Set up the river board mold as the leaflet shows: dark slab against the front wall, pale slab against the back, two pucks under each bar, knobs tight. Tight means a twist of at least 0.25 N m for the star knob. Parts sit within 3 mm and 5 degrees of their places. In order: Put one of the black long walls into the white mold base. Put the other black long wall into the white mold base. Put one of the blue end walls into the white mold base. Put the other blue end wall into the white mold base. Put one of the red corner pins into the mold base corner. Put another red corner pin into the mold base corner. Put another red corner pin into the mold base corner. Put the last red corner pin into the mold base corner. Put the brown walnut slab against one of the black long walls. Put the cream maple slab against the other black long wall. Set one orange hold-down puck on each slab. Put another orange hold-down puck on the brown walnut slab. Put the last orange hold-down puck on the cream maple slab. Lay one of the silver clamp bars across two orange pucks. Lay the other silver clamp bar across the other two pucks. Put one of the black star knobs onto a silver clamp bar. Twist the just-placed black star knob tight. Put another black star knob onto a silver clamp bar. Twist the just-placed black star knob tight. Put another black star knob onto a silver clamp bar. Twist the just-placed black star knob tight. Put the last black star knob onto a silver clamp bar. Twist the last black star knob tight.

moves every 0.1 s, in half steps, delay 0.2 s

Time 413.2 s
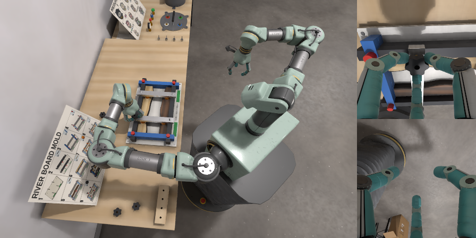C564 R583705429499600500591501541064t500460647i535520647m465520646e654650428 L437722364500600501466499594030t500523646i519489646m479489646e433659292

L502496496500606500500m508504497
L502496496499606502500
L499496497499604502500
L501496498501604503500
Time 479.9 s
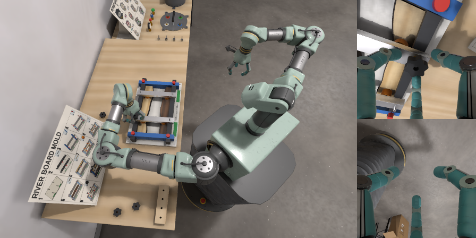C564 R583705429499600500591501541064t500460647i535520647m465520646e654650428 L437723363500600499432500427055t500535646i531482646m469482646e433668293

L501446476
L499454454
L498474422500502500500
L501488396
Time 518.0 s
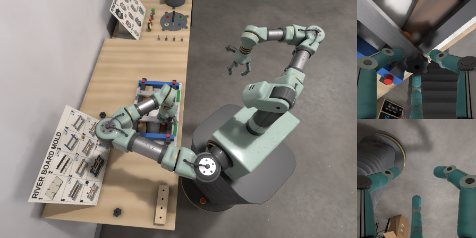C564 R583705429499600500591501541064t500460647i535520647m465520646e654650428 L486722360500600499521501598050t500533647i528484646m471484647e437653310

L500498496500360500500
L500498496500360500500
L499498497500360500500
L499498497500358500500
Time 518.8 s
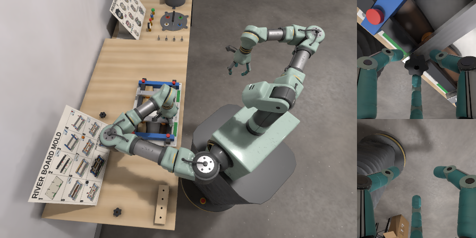C564 R583705429499600500591501541064t500460647i535520647m465520646e654650428 L486722360501600499403501526050t500533647i528484646m471484647e437666310

L501500498500394500500
hold
L500498496500478500500
hold
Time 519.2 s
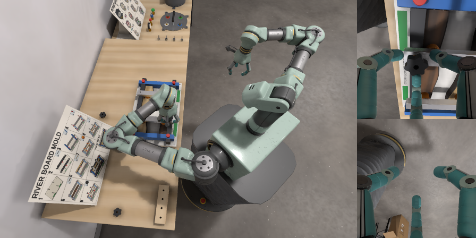C564 R583705430499600500591501541064t500460647i535520647m465520646e654650428 L486722360501600499415500447050t500533647i528484646m471484647e438673310

hold
L499498497
Lt500495500i496502500m505502500
hold
Lt500495500i496502500m505502500
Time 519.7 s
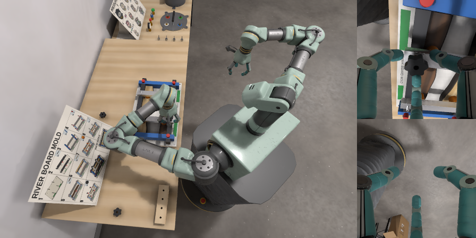C564 R583705429499600500591501541064t500460647i535520647m465520646e654650428 L486722360501600499418500443050t500533647i528484646m471484647e438673310

Lt500495500i496502500m504503500
Lt500495500i496502500m504503500
Lt500495500i496503500m504503500
Lt500495500i496503500m505503500
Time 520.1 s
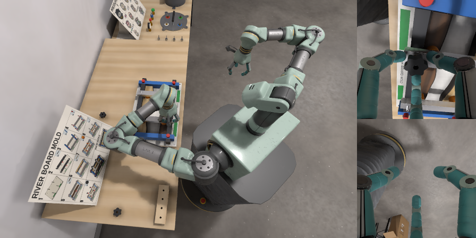C564 R583705430499600500591501541064t500460647i535520647m465520646e654650428 L486722360501600499418500443040t500527646i524486646m476486647e438673310

Lt500498500i496503500m501500500
Lt500495498i494504497m507504497
Lt500489495i486508493m515508492
Lt500488494i484509492m517510491
Lt500489495i487508493m515509492
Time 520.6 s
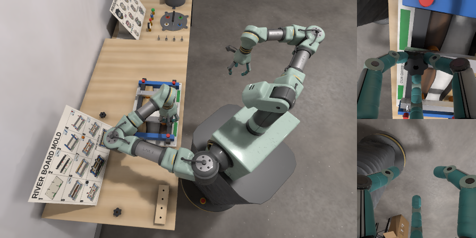C564 R583705429499600500591501541064t500460647i535520647m465520646e654650428 L486722360501600499418500443030t500522647i520488647m480488647e438673310

Lm514508493
Lt500490496
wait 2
L501498498500512500500
L501498498500546500500
L501498498500580500500
L501498498502604501500
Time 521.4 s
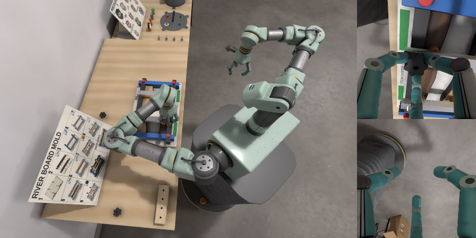C564 R583705430499600500591501541064t500460647i535520647m465520646e654650428 L486723360501600499417500444029t500521646i520488646m480489646e438673310

L500498496500612500500
L500498496500614500500
L500498496500614500500
L500498496501614498500
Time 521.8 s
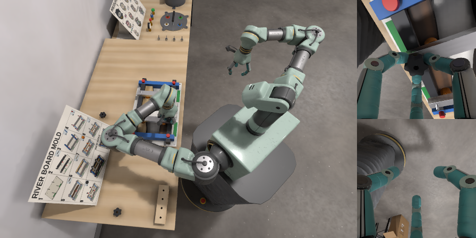C564 R583705429499600500591501541064t500460647i535520647m465520646e654650428 L486723360500600499400500500029t500521646i519489646m480489646e437669310

L500498496501614498500t500489495i486508494m516508493
L500498496500614500500
L500498496500612500500t500488495i486508493m517508492
L502498496500612500500t500485493i483510491m520510490
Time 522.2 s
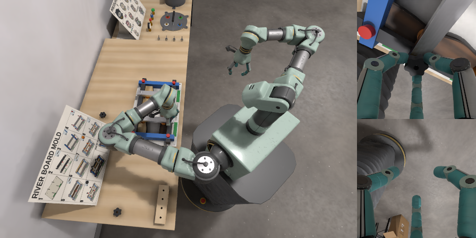C564 R583705430499600500591501541064t500460647i535520647m465520646e654650428 L486723360500600500416500554029t500522646i519489646m480489646e437663310

L500498496500614500500i482511490m521510489
L500498496500614500500
L500498496500614500500
L500498496500614500500
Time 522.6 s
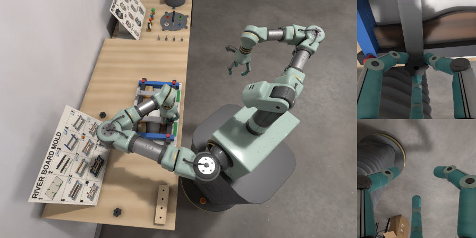C564 R583705430499600500591501541064t500460647i535520647m465520646e654650428 L486723361500600500473500596028t500521646i519489646m480489646e437658310

L500498496500614500500
L500500496500614500500
L500500496500614500500
L500500496500614500500
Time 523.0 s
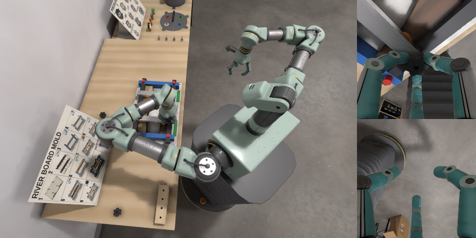C564 R583705430499600500591501541064t500460647i535520647m465520646e654650428 L486723361500600500537500593028t500522646i519489646m480489646e437653311

L498498495500614500500
L498498495500612500500
L498498495500612500500
L498500495500612500500
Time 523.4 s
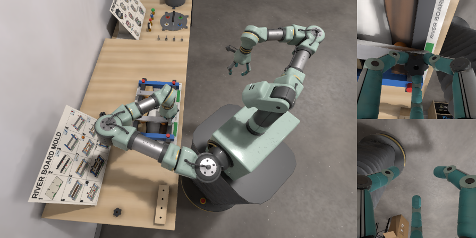C564 R583705430499600500591501541064t500460647i535520647m465520646e654650428 L486723361500600500586500551028t500522646i519489646m481489646e438648311

L497498496500614500500
L499498497500614500500
L499498497500614500500
L499500497500614500500
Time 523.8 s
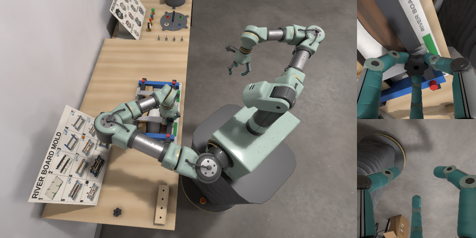C564 R583705430499600500591501541064t500460647i535520647m465520646e654650428 L486723360500600500599500490028t500522646i520489646m481489646e439644312

L499500497500614500500i482509491m519510491
L499500497500614500500t500489495i487507494m514507494
L499498497500614500500t500487494i484508492m517509492
L499498497500614500500t500485493i482510491m519510490
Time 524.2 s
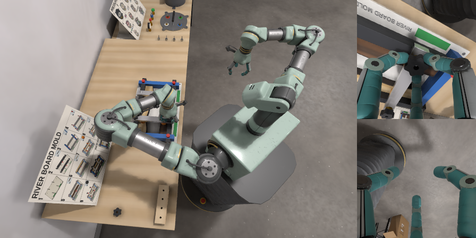C564 R583705429499600500591501541064t500460647i535520647m465520646e654650428 L486723360500600500573500431028t500521646i519489646m480489646e440640313

L499498497500606500500t500484493i481511490m520511490
L499498497502574501500t500489496i487507494m514507494
hold
hold
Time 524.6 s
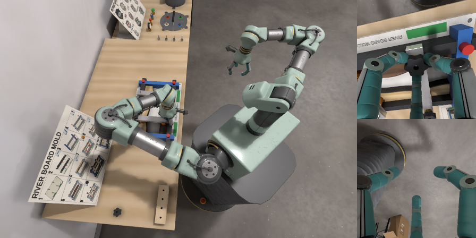C564 R583705429499600500591501541064t500460647i535520647m465520646e654650428 L486723360500600500518500402028t500521646i519489646m480489646e442637313

Lt500489495
hold
Li488507495m514507494
L499498497t500495498i494504497m507503497
L499496497t500501500i499500500m499500500
L499496497500474500500t500502500i501499500m499499500
L499496497500430500500t500503500i502499500m498499500
L499498497500390500500t500503500i503498500m497498500
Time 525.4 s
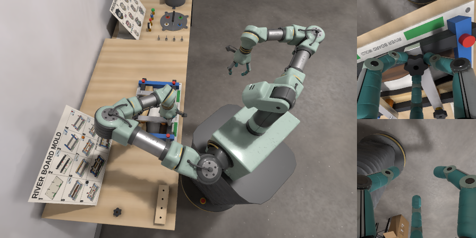C564 R583705429499600500591501541064t500460647i535520647m465520646e654650428 L486723360500600500508500400030t500522646i520488646m480489647e442636313

L500498496500368500500t500508500i507496500m493496500
L501498498500364500500
L502498496500362500500t500505500
L501498498500362500500t500502500
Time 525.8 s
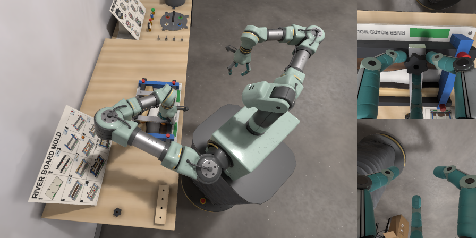C564 R583705430499600500591501541064t500460647i535520647m465520646e654650428 L486723360500600500546500411037t500526646i523487646m477487647e441638313

L501498498502360501500
L499500497502360501500
L499500497502360501500
L500500496500362500500
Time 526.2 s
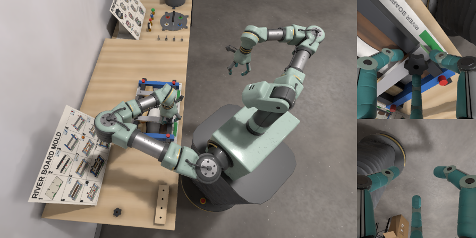C564 R583705430499600500591501541064t500460647i535520647m465520646e654650428 L486723360500600500598500480049t500533646i528484646m472484647e439643312

L502498496500362500500
L500498496500360500500
L499498497502360501500
L499498497502360501500
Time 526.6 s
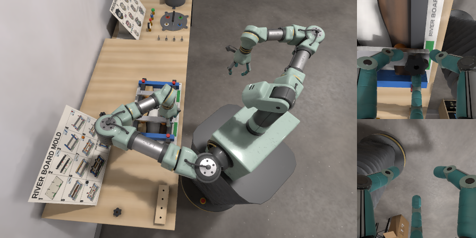C564 R583705429499600500591501541064t500460647i535520647m465520646e654650428 L486723360499600500583501556049t500533646i528484646m472484647e438649312

L501498498500362500500
L501498498500362500500
L499498497500362500500
L499498497500360500500
